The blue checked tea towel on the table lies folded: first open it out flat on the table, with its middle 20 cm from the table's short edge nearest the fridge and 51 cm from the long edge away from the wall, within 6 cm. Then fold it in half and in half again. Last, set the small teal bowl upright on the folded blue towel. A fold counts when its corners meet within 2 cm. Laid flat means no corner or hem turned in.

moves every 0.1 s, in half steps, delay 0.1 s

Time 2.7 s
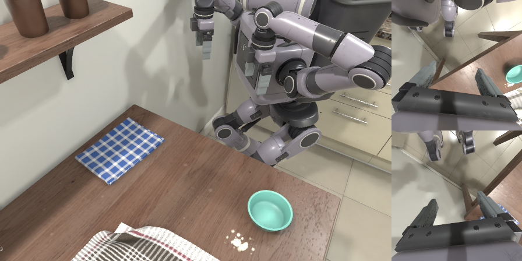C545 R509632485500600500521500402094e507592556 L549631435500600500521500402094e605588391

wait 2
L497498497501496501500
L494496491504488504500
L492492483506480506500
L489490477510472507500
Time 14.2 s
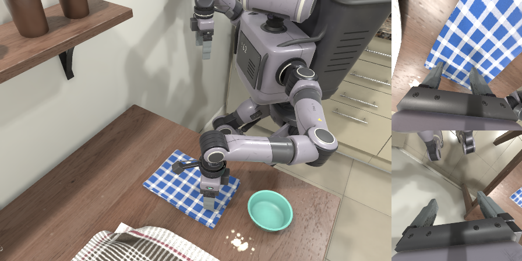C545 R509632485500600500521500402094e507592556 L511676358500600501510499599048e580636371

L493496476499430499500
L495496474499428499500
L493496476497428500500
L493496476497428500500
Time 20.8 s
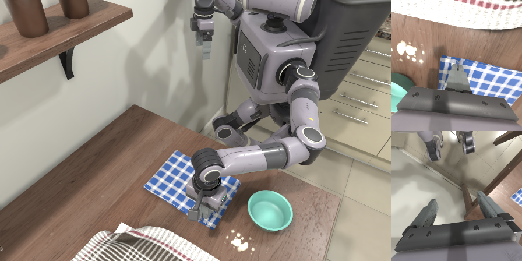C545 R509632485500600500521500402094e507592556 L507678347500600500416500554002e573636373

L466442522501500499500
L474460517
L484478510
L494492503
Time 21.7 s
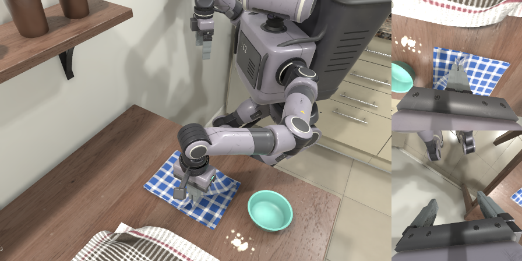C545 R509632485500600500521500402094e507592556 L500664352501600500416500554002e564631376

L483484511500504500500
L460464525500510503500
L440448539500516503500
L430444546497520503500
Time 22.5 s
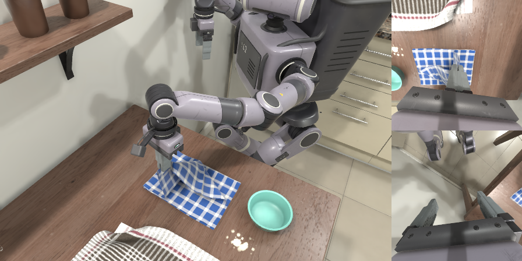C545 R509632485500600500521500402094e507592556 L477649367494600496428498570002e545621389

L409486556487522524500
L409502556486522523500
L410520554487522521500
L410532554488522523500
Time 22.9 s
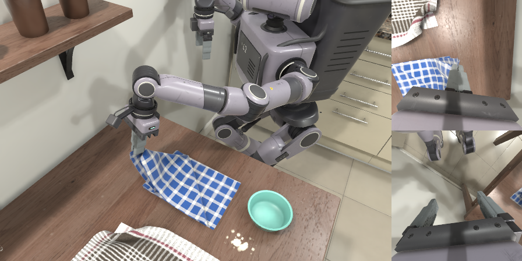C545 R509632485500600500521500402094e507592556 L457648379476596488441495580002e537620397

L412534553488524523500
L413540552487524521500
L418546550487522521500
L423558545487520524500
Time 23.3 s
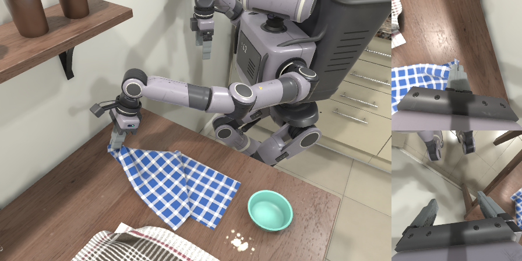C545 R509632485500600500521500402094e507592556 L438656391459590486457495590002e531625404

L430566540487520524500
L439568535490516521500
L446564533491514520500
L457556525491510517500
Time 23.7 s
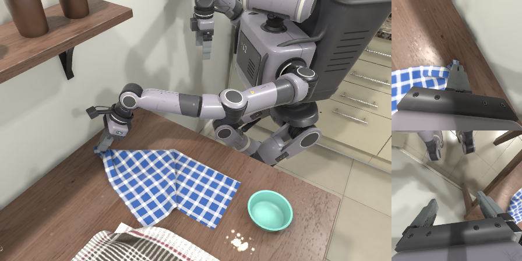C545 R509632485500600500521500402094e507592556 L424669400443581485469496595002e527633408

L469546520494508514500
L479530513497504511500
L489516506
L494506503
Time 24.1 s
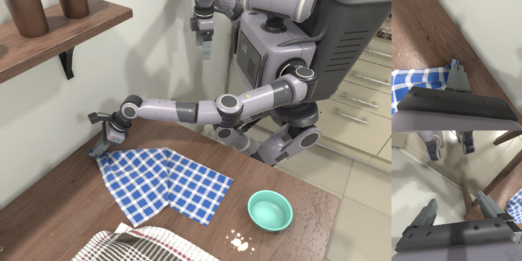C545 R509632485500600500521500402094e507592556 L417678404435574485474497597002e525640411

hold
L500502500500502500500
hold
hold
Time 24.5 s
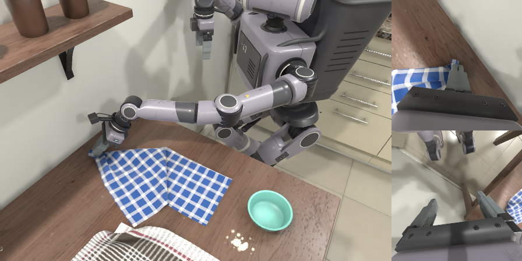C545 R509632485500600500521500402094e507592556 L417678404435574485475497597002e525640411

hold
L500502500500500500519
hold
hold
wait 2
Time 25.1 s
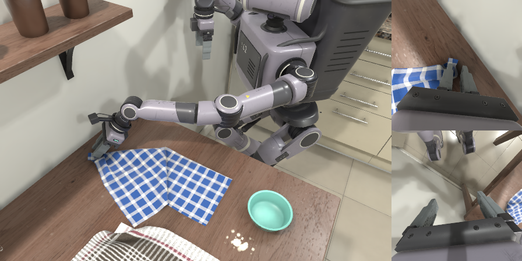C545 R509632485500600500521500402094e507592556 L417678404435574485475497597021e525640411

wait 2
L503494500
L507484501
L518462502
L533436502500500497500
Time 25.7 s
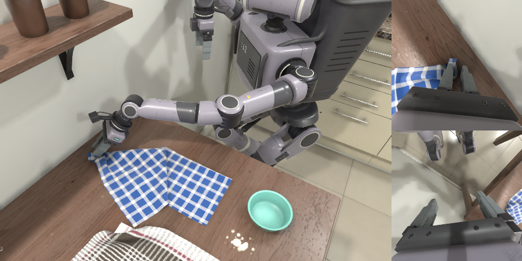C545 R509632485500600500521500402094e507592556 L418676404435574485475497597021e526640410

L551436492499506484500
L567456479499514470500
L581474465499520459500
L587484460500522452500
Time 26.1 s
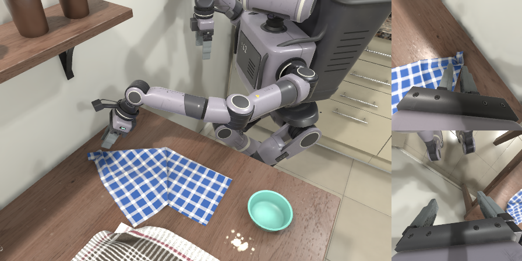C545 R509632485500600500521500402094e507592556 L430665401445583488481502598021e531633402

L589486457499524450500
L591486456498524452500
L588492450499524459500
L585502444500524469500
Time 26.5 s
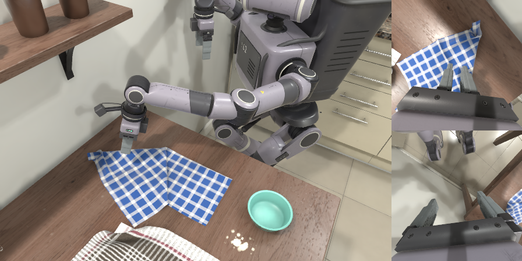C545 R509632485500600500521500402094e507592556 L449661391474596493500508600021e533627400

L585512439500524480500
L583518439502522487500
L581520437502522490500
L581518437503524492500
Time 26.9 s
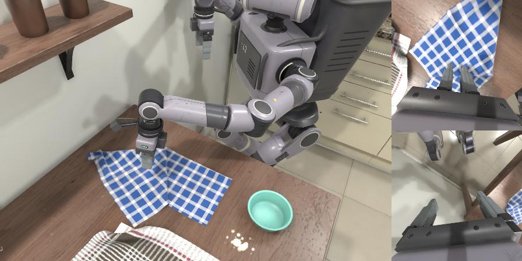C545 R509632485500600500521500402094e507592556 L467664378487599496518507598021e542628390

L583518436503524492500
L583520436502522490500
L581518437502522490500
L581518440502522490500
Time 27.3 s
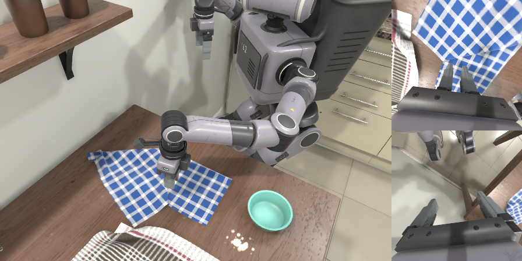C545 R509632485500600500521500402094e507592556 L485668364492600498536504593021e556631379

L580518438503522492500
L580518438503522492500
L563514452501518493500
L540508469500512494500
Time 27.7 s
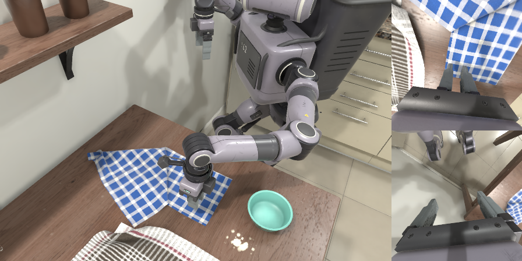C545 R509632485500600500521500402094e507592556 L502672351498600500550501586021e568633374

L519504485
hold
hold
hold
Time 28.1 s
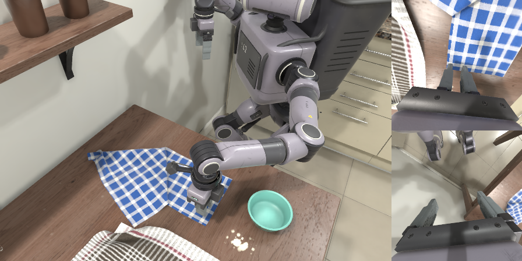C545 R509632485500600500521500402094e507592556 L506673348500600500554500584021e572634373

hold
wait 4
L499504501
L499508501
L500512500
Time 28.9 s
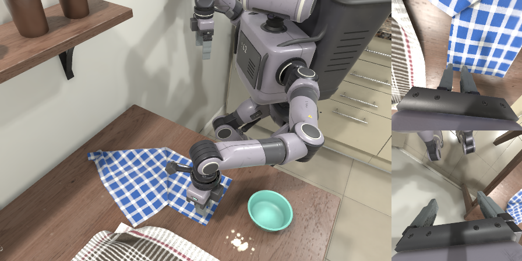C545 R509632485500600500521500402094e507592556 L506674348500600500554500584021e571634373

L501512499
L501512499
L503510500
L503510500
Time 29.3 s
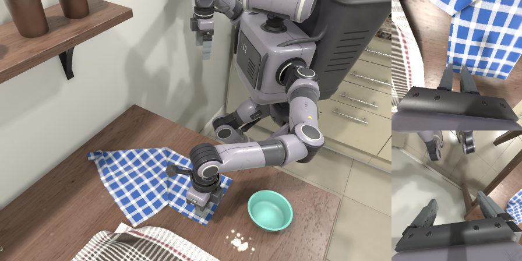C545 R509632485500600500521500402094e507592556 L506676348500600500554500584021e572635373

L501510499
L500512500
L500512500
L500510500
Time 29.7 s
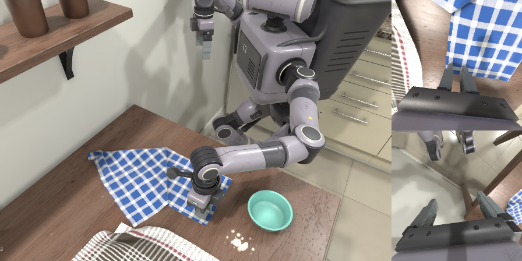C545 R509632485500600500521500402094e507592556 L506678348500600500554500584021e573636373

L500510500
L501510501
L500510500
L500510500
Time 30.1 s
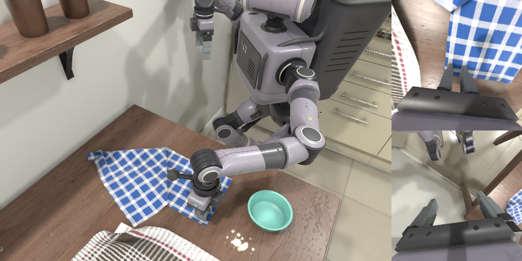C545 R509632485500600500521500402094e507592556 L506681348500600500553500585021e573636373

L500512500
L500512500
L500500500
hold
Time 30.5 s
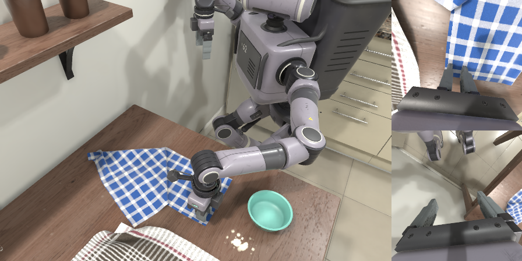C545 R509632485500600500521500402094e507592556 L506681348500600500553500585021e573637372

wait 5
L500502500
L500504500
hold
hold
hold
L500504500500500500494
hold
hold
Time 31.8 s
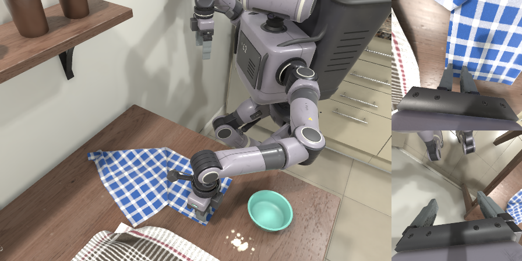C545 R509632485500600500521500402094e507592556 L506681348500600500553500585021e573637372

hold
hold
L500504500500500500495
hold
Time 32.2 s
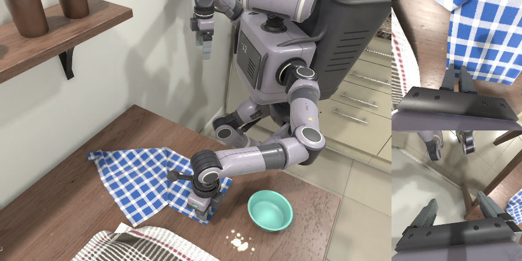C545 R509632485500600500521500402094e507592556 L506681348500600500553500585011e573637372

L501504501500500500497
hold
L501504499501502499497
hold
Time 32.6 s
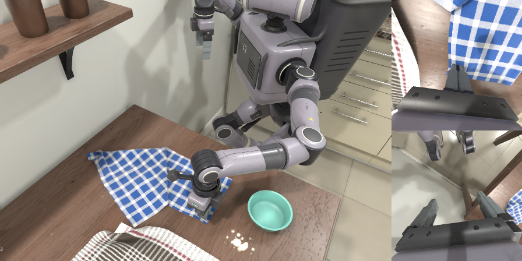C545 R509632485500600500521500402094e507592556 L506681348499600500553501585000e574637372

hold
hold
hold
hold
hold
L500506500
hold
L501504499
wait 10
L500506500
hold
L501504499
hold
hold
hold
hold
hold
hold
hold
L500506500
hold
L501504499
hold
hold
hold
hold
hold
L500506500
hold
hold
L501504499
hold
hold
hold
hold
hold
L500506500500498500522
hold
hold
hold
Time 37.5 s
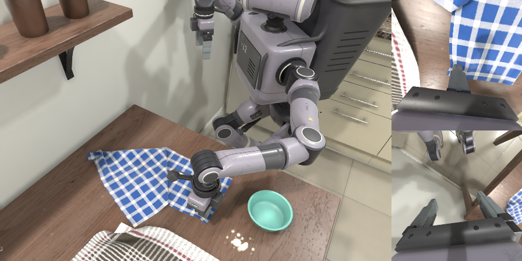C545 R509632485500600500521500402094e507592556 L506682348500600500553500585009e573637372

L501506499
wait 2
L500506497497500500500
L500506497496500501500
hold
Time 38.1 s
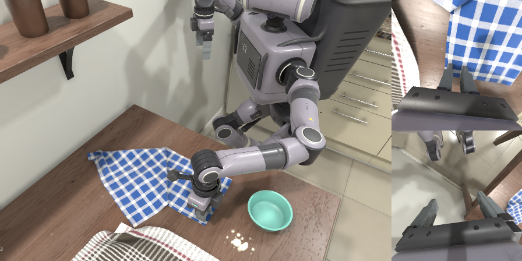C545 R509632485500600500521500402094e507592556 L506682348499600499553501585022e574637372

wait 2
L501504499500500500494
hold
L500506497
L500506497500500500494
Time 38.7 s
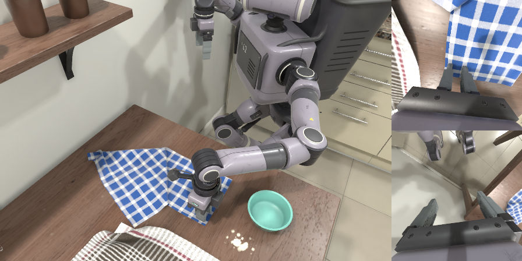C545 R509632485500600500521500402094e507592556 L506682348499600498554502584016e574637372

hold
L501504499500500500497
hold
L501506499500500500497
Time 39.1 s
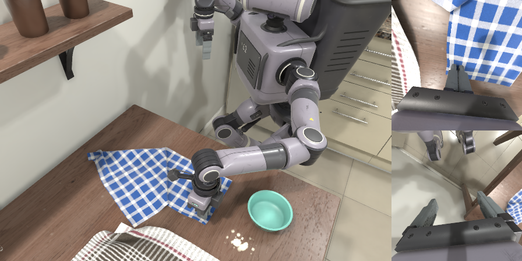C545 R509632485500600500521500402094e507592556 L506681348498600498554502584005e574637372

hold
hold
hold
hold
L501504499
hold
hold
L501506499
hold
hold
hold
hold
L501504499
hold
L501506499
hold
hold
hold
L501504499
hold
L501506499
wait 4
L501504499
hold
L501506499
hold
hold
hold
L501504499
hold
L501506499
hold
hold
hold
L501504499
hold
L501506499
hold
hold
hold
L501504499
hold
L501506499
hold
hold
L500500500
hold
hold
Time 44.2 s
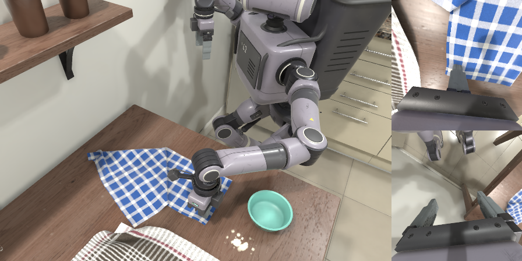C545 R509632485500600500521500402094e507592556 L506681348499600498554502584000e574637372

hold
L500502500500500500522
hold
hold
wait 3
